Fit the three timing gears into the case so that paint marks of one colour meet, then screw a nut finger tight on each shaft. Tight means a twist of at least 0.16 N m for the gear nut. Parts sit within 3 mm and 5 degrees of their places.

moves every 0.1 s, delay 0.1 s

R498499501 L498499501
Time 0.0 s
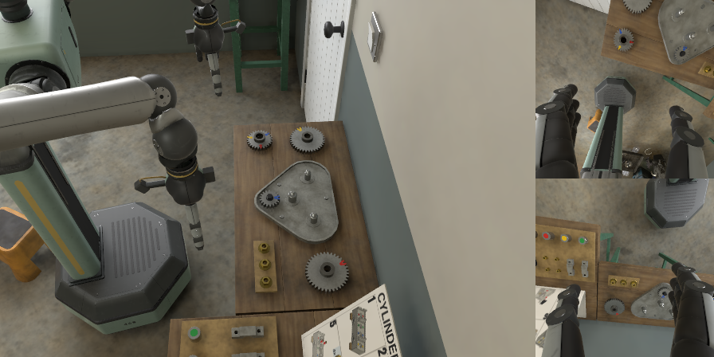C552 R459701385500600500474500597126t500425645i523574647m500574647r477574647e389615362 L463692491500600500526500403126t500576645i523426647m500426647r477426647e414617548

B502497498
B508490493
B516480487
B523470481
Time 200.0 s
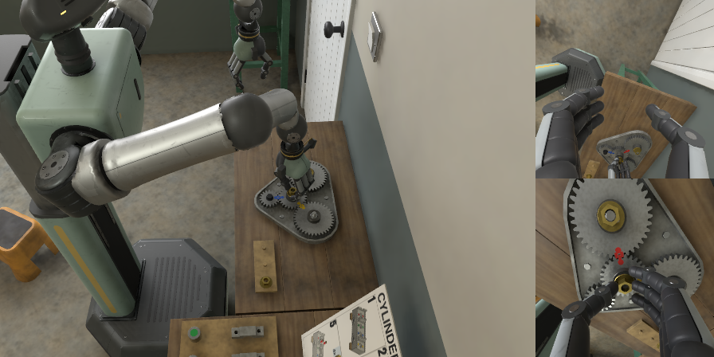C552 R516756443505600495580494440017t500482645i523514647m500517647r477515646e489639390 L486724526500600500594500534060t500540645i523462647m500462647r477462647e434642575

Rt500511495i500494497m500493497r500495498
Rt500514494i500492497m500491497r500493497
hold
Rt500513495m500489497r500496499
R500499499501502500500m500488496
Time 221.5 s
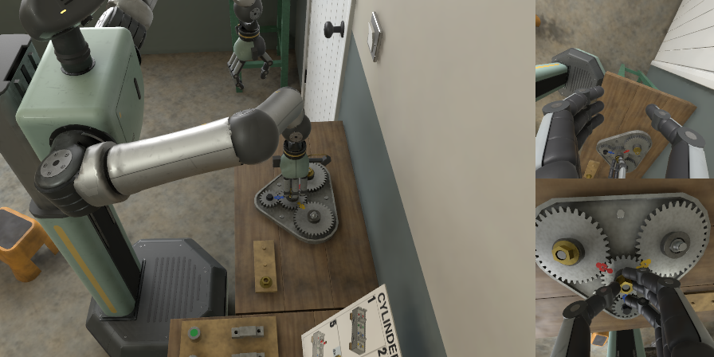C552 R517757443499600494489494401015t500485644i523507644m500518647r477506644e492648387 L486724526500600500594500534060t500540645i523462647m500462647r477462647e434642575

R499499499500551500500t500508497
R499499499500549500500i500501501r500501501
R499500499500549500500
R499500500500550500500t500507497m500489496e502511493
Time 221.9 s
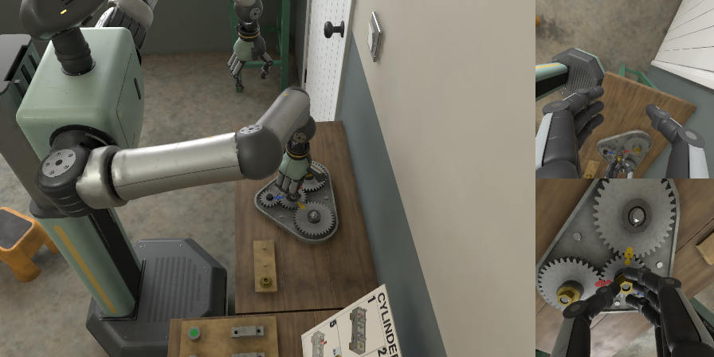C552 R517757443495600495423493436015t500485644i523508645m500518648r477507645e493655384 L486724526500600500594500534060t500540645i523462647m500462647r477462647e434642575

R498499500501550499500t500506498i500501500r500501500e501503494
R498499500501550499500t500505498i500501500
R498500500500550500500e501506493
R499500500500550500500t500505499r500501501e500503494
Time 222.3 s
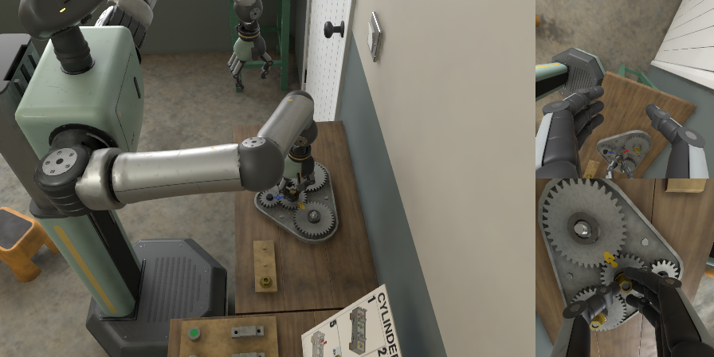C552 R517757443494600500400494506015t500484644i523509645m500517647r477508645e494657380 L486724526500600500594500534060t500540645i523462647m500462647r477462647e434641575

R499500500500550500500t500507498m500489497
R499500500501551500500t500508497i500499500m500488496r500499500e500504491
R499500500501551500500t500508497r500499499
R499500501500549500500t500507498i500500501m500490497e500506494
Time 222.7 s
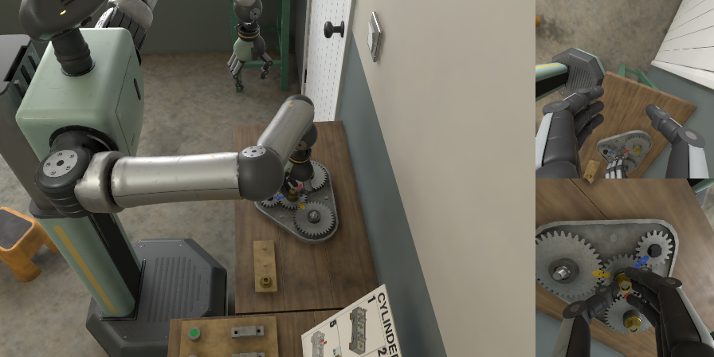C552 R517757442496600505433494574015t500484644i523508645m500517647r477508645e494659375 L486724526500600500594500534060t500540645i523462647m500462647r477462647e434642575

R499500501500549500500t500506498i500501500m500491497r500501500e500500497
R498500501500550499500
R499500501500550499500t500505498i500501500r500502501e500502497
R499500501501550500500e500500499
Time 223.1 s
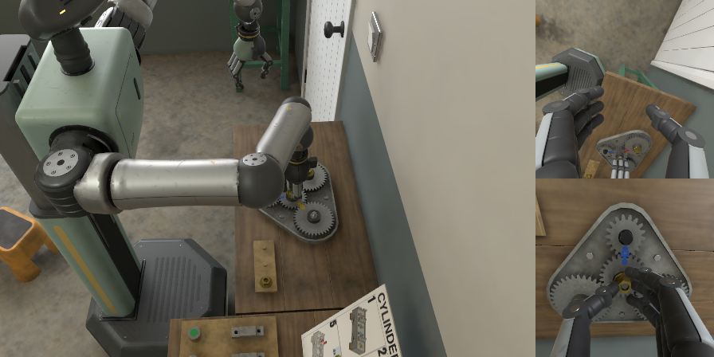C552 R517757442500600506501494600015t500483645i523509645m500516647r477508645e494660373 L486724526500600500594500534060t500540645i523462647m500462647r477462647e434642575

R499500501501550500500t500507498m500491497e500501501
R499500501500550500500t500509497r500499500e500499503
R499500501500550499500i500499500m500491497e500499505
R499500501500550499500e500496507
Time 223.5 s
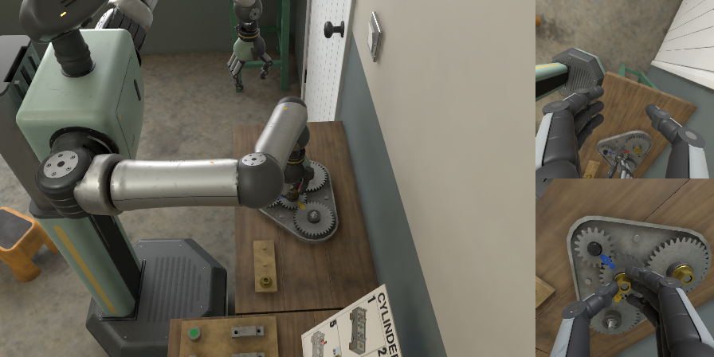C552 R517757442504600504570494572015t500483645i523509645m500516647r477508645e494660374 L486724526500600500594500534060t500540645i523462647m500462647r477462647e434642575

R499500501500544500500
R499500501501539500500
R499500500501529499500t500508498i500501500m500491497r500501500
R499500500500520499500t500507498m500492497e501502504
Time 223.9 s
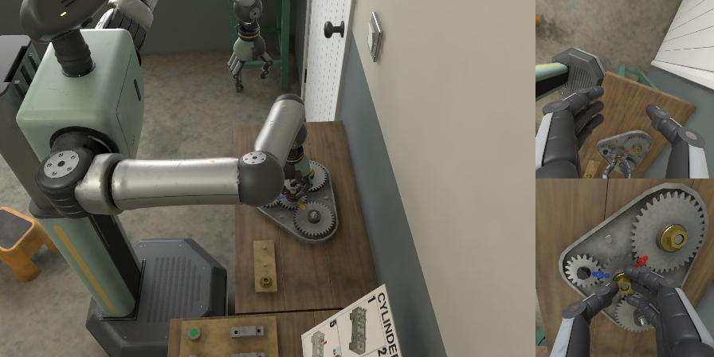C552 R516757442506600501596494526015t500483645i523508645m500516647r477508645e494661375 L486724526500600500594500534060t500540645i523462647m500462647r477462647e434642575

R500500500500509500500t500506498
R500500500500503500500t500505498i500501500
Rr500501500
hold
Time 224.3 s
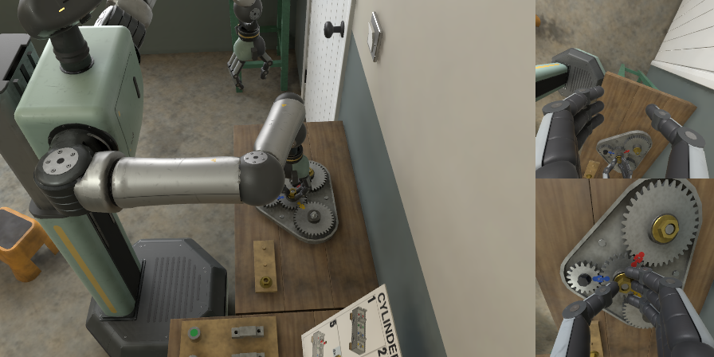C552 R516757442506600500599494513015t500483645i523510645m500516647r477509645e494661376 L486724526500600500594500534060t500540645i523462647m500462647r477462647e435641575

Rt500504499m500494498
Rt500502500m500498500
Rt500499500m500501500
Ri500501500
Rt500499500m500501500r500501500
Rt500499500i500502500m500502500r500502500
Rt500497500i500504500m500504500r500504500
Rt500493500i500509501m500506500r500510501
Rt500488499i500513501m500508499r500513501
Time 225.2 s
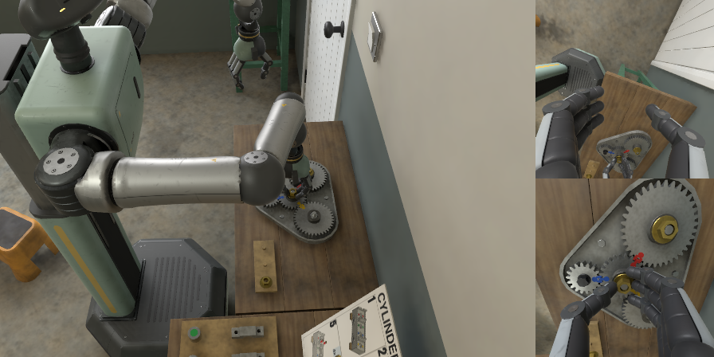C552 R516757443506600500599494513022t500480645i523513645m500519648r477512645e494661376 L486724526500600500594500534060t500540645i523462647m500462647r477462647e434641575

Ri500511501r500512501
Rt500496500
Ri500504500
Rt500502500
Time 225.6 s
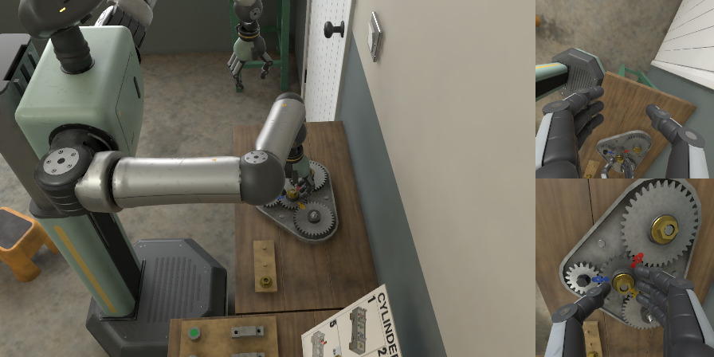C552 R516757443506600500599494513037t500471645i523525646m500526647r477525646e494661376 L486724526500600500594500534060t500540645i523462647m500462647r477462647e434641575

Ri500501500
Rt500501500
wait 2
R499499500500494500500
R499499500500486500500
R499499499500478500500
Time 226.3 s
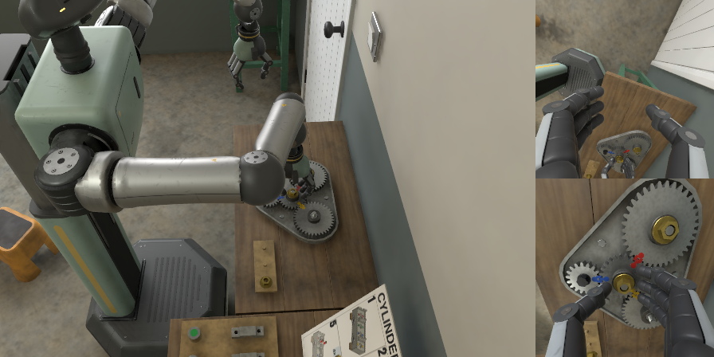C552 R516757443506600501598494520036t500472645i523526646m500526647r477525646e494661376 L486724526500600500594500534060t500540645i523462647m500462647r477462647e434641575

R498499498500471500500
R499499499501463500500e499491498
R499499499501456500500
R499499498500452500500
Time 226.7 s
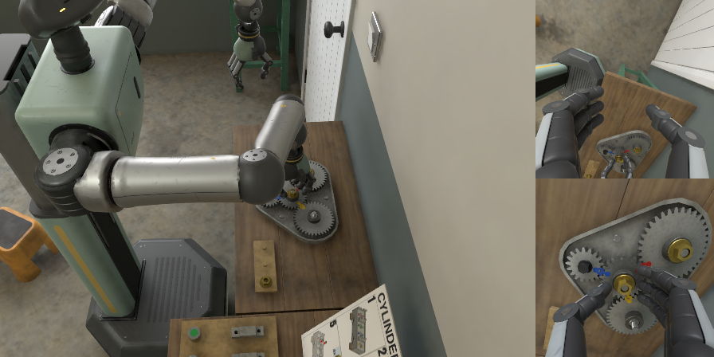C552 R516757443505600504577494563036t500472645i523526646m500526647r477525646e494657375 L486724526500600500594500534060t500540645i523462647m500462647r477462647e434641575

R500499498500448500500e499488503
R500499499501447500500
R500499500501448500500
R500500500500448500500e498487511
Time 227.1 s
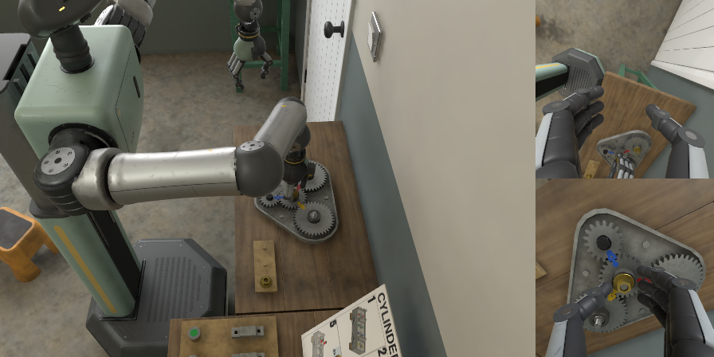C552 R516757443500600506510494599036t500472645i523526646m500526647r477525646e493652376 L486724526500600500594500534060t500540645i523462647m500462647r477462647e435641575

R500499499500448500500
R499499499500448500500
R499499500501448500500e496486516
R500499499501447500500
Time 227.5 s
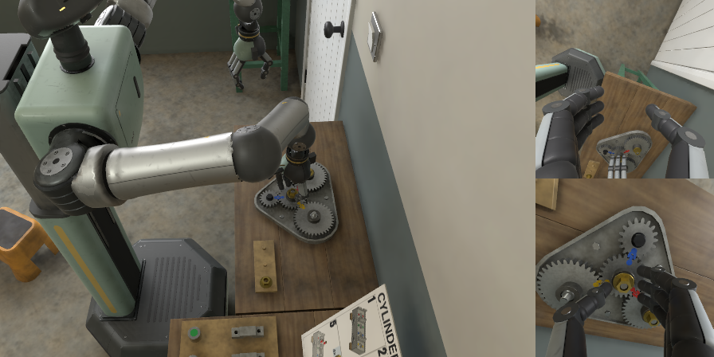C552 R517758443496600505437493577036t500472645i523526646m500526647r477525646e492645382 L486724526500600500594500534060t500540645i523462647m500462647r477462647e434641575

R499499499500447500500
R499499500500448500500e498495516
R499499500500448500500e500502511
R499499499500448500500
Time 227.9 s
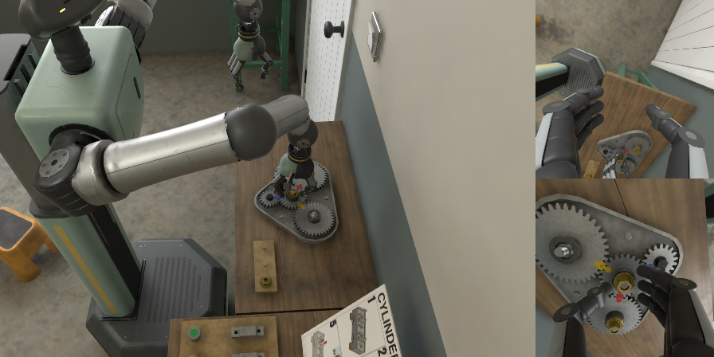C552 R517757443493600500401493508036t500472645i523526646m500526647r477525646e490642388 L486724526500600500594500534060t500540645i523462647m500462647r477462647e435641575

R499499499500448500500e498499511
R498499500500448500500e500504507
R498500500500448500500e501504506
R499500500500448500500e499499508
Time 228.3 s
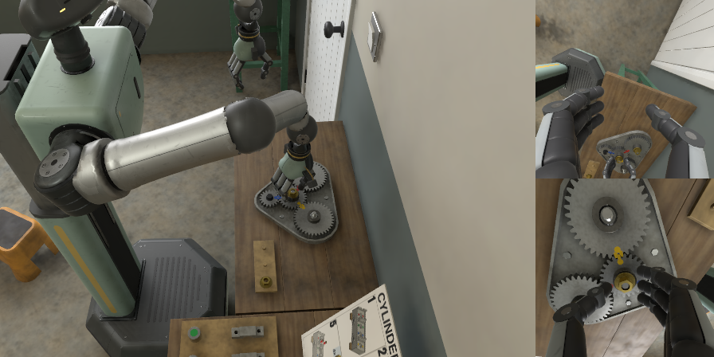C552 R516757443494600495425493434036t500472645i523526646m500526647r477525646e490642391 L486724526500600500594500534060t500540645i523462647m500462647r477462647e435641575

R499500499500448500500e499499506
R499499499500448500500e498498504
R499499499500448500500e499497502
R499499499500450500500e500499500
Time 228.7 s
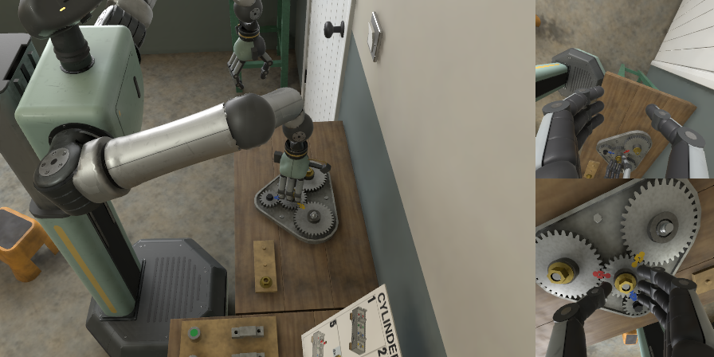C552 R517758443499600492494492400036t500472645i523526646m500526647r477525646e489641393 L486724526500600500594500534060t500540645i523462647m500462647r477462647e435641575

R499499499500452500500e500498499
R498500498500460500500e500501497
R499499499500466500500e501502495
R499499499500476500500
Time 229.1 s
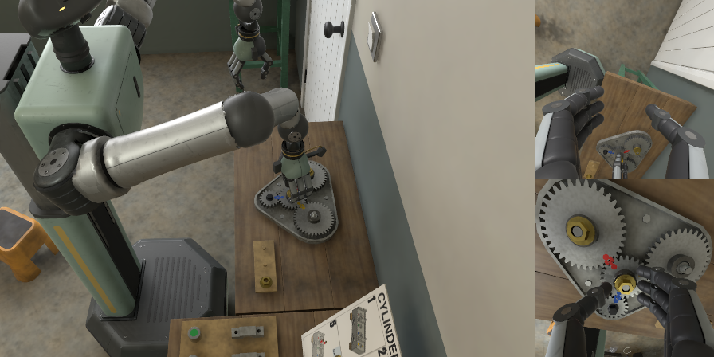C552 R516758443504600493557492418036t500472645i523526646m500526647r477525646e489641391 L486724526500600500594500534060t500540645i523462647m500462647r477462647e435641575

R499498499500484500500
R498499499500491500500
hold
hold
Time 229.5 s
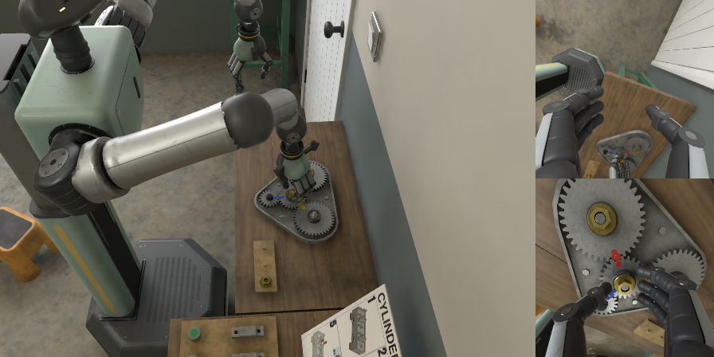C552 R516757443505600494573492432036t500472645i523526646m500526647r477525646e489639391 L486724526500600500594500534060t500540645i523462647m500462647r477462647e435641575

hold
R500499499501503500500t500503500i500497500m500496500r500497500
R500499498501504500500t500507500i500494500m500493500r500493500
R499499498500503500500t500510500i500490500m500490500r500490500
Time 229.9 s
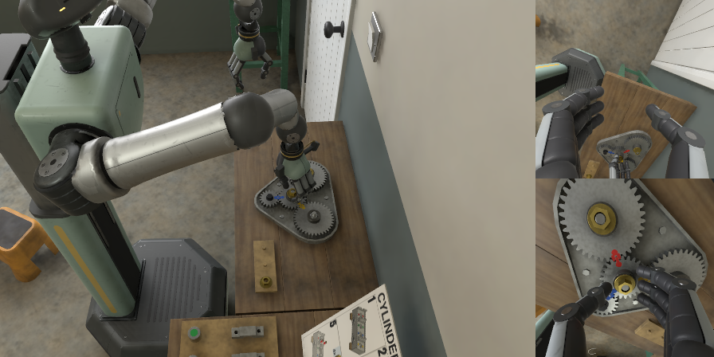C552 R516757443505600495571493430031t500475645i523523646m500524647r477523646e489640391 L486724526500600500594500534060t500540645i523462647m500462647r477462647e435641575

R499499499t500512500i500489500m500489500r500489500
Rt500502500i500499500m500499500r500499500
Rt500510496i500495498m500494498r500495498
Rt500518492i500492497m500489496r500491497
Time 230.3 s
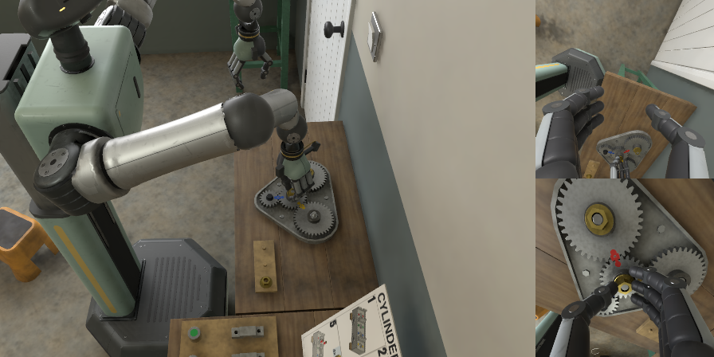C552 R516757443505600495570493429017t500482645i523516646m500517647r477516646e489640391 L486724526500600500594500534060t500540645i523462647m500462647r477462647e435641575

Rt500525487i500486495m500485494r500486495
Rt500523489i500489496m500485495
Rm500484494
Rm500482494
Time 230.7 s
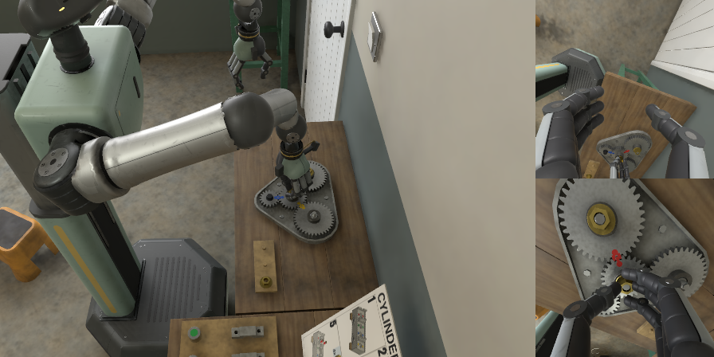C552 R516757443505600494570493429013t500487643i523504642m500518647r477503642e489640391 L486724526500600500594500534060t500540645i523462647m500462647r477462647e435641575

Ri500499500m500481493
R501499497500502500500t500520490r500499500
R501499497500511500500
R501499498500522500500
R501500498500535500500
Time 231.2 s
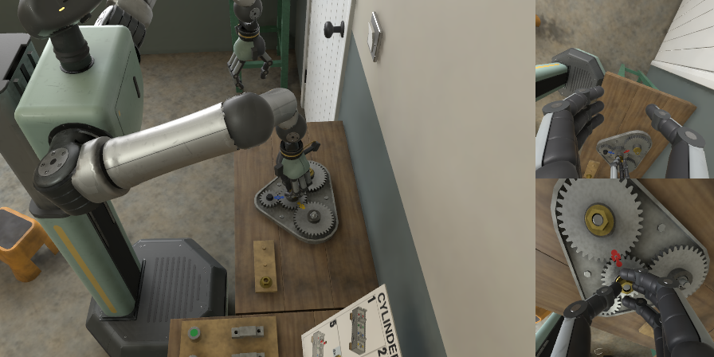C552 R516757443504600494562493422013t500487643i523503642m500518647r477502641e490641391 L486724526500600500594500534060t500540645i523462647m500462647r477462647e435641575

R501500498500545500500
R501500497500549500500
R500500497500550500500
R500501498500549499500i500499500m500479493
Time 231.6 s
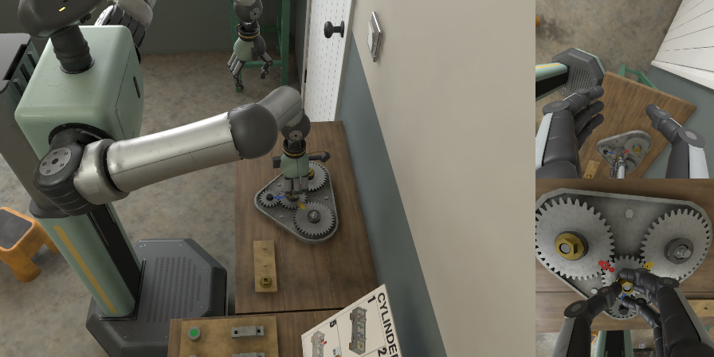C552 R517757444500600492500492400013t500488643i523503642m500518647r477501641e492648389 L486724526500600500594500534060t500540645i523462647m500462647r477462647e435641575

R499501498500549499500
R498501498501550500500
R498501498501549500500
R497501499501549500500e502513491
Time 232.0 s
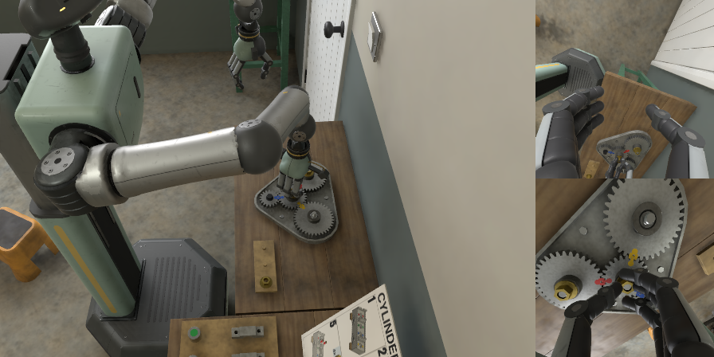C552 R517757443495600494433492426013t500488643i523502642m500518647r477501641e493655385 L486724526500600500594500534060t500540645i523462647m500462647r477462647e435641575

R497501499501549500500e501505492
R496501499501548500500
R496501500500547500500
R497501500500540500500e501508492
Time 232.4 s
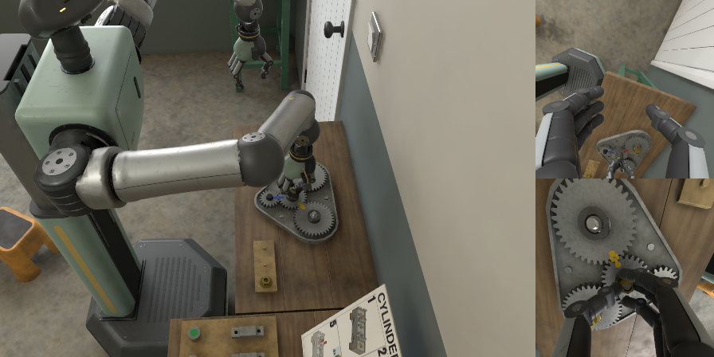C552 R518757442493600499401493490013t500488643i523502641m500518647r477501641e494658381 L486724526500600500594500534060t500540645i523462647m500462647r477462647e435641575

R497501501501530500500e500498496
R497501502501516499500t500519491m500478492r500499500
hold
hold
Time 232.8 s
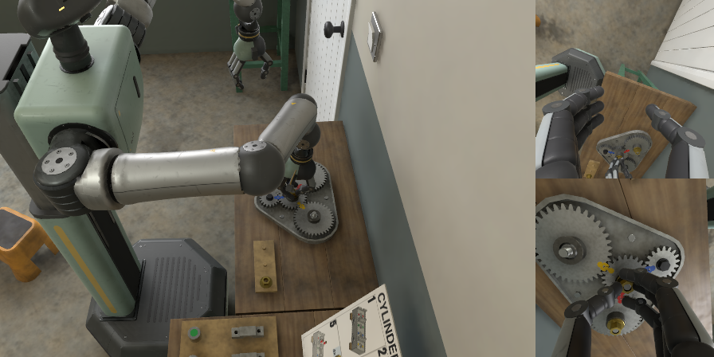C552 R518757442493600502404493527013t500488643i523502641m500518647r477501641e494657379 L486724526500600500594500534060t500540645i523462647m500462647r477462647e435641575

R497501502500500500500
hold
R497501502501501500500
R497501502501510499500
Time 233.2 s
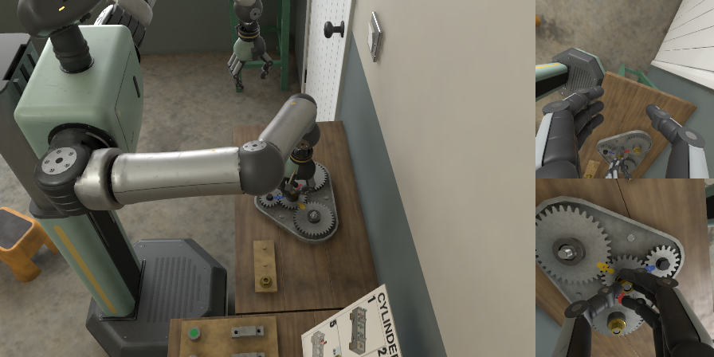C552 R518757442493600501404492527013t500488644i523502641m500518647r477501641e494657379 L486724526500600500594500534060t500540645i523462647m500462647r477462647e435641575

R497501502500520499500
R497501502500529500500
R497501503501534500500e500500496
R497501503501532499500
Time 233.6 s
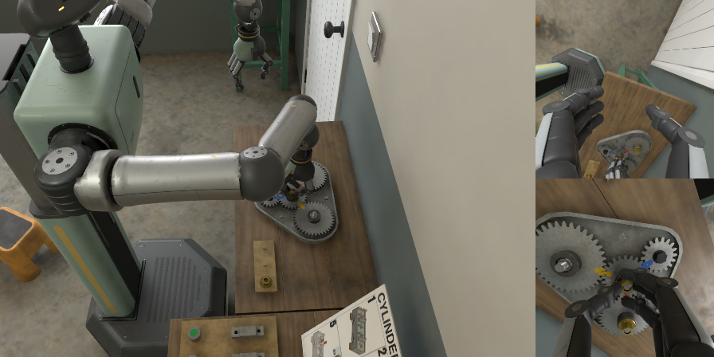C552 R517757442494600504419493558013t500488644i523502641m500518647r477501641e494659376 L486724526500600500594500534060t500540645i523462647m500462647r477462647e435640575

R498501503500526499500
R498501503500515500500
hold
hold
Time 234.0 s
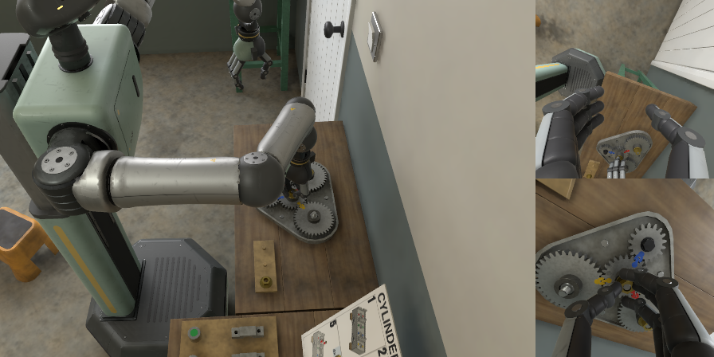C552 R517757442495600505441493580013t500487644i523502641m500518647r477501641e494660374 L486724526500600500594500534060t500540645i523462647m500462647r477462647e435640575

R499501503501510500500
R499501503501522499500e500501499
R499501503500530499500e500498500
R499501503500534499500
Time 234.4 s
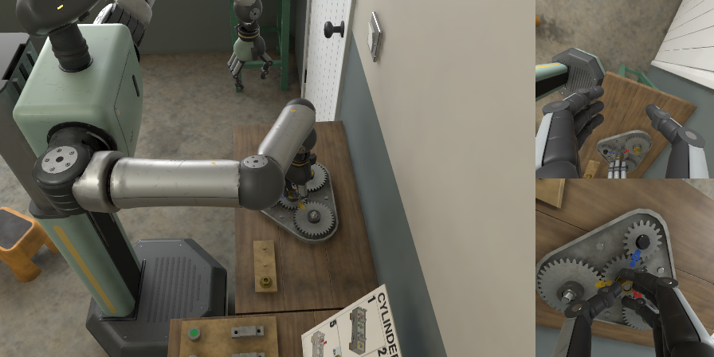C552 R517757441497600506460493591013t500487644i523502641m500518647r477501641e494660373 L486724526500600500594500534060t500540645i523462647m500462647r477462647e435640575

R499501503500531500500
R500501503501526500500t500520490i500499500m500477491
R500501503501516499500
hold
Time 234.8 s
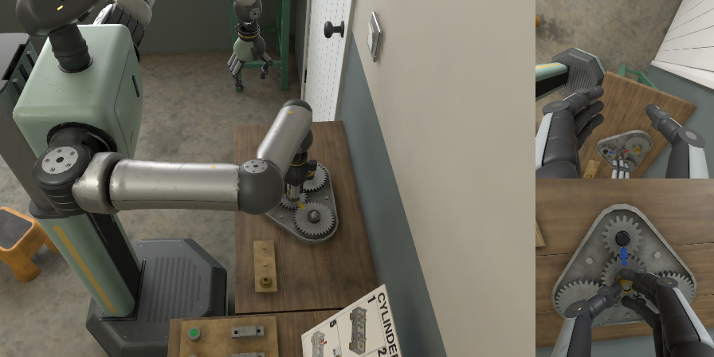C552 R516758441500600507500493600013t500487644i523501642m500518647r477501641e494663371 L486724526500600500594500534060t500540645i523462647m500462647r477462647e435640575

R500500503500501500500
hold
Rt500519491m500478492
R500501503500501499500e500497504
